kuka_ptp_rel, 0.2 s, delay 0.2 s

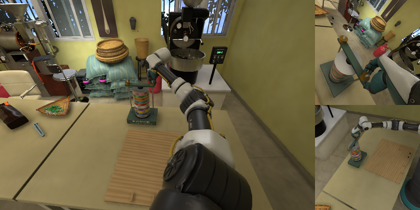R joints 26 70 68 51 -72 17, 417 -737 323, -1 0 -100, 79 -62 0, 22, tips 12 28 123, 24 66 125, 6 65 125, -10 40 63, -21 39 57. Torso joints 453. Base. Head -62 38. Camera 30 -84 748, 37 -69 -63, -88 -47 0

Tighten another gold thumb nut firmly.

PTP_REL {A1 8.69, A2 -7.44, A3 -5.78, A4 -16.90, A5 -7.11, A6 10.55}
GRIP(7.2)
SET_ring({ring_x 0.0, ring_y -0.1, ring_z -1.3})
SET_little({little_x -0.9, little_y 0.2, little_z -0.7})
